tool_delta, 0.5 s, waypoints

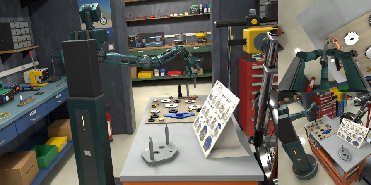R 378 459 2217, 17 98 4, -91 17 -37, 10, tips 0 -13 151, 12 7 151, -11 6 151. Base. Camera 633, -2 24 97, 100 9 0

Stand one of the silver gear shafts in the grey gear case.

R499499492500500500499t500520488i475484481m524485483 B500500500
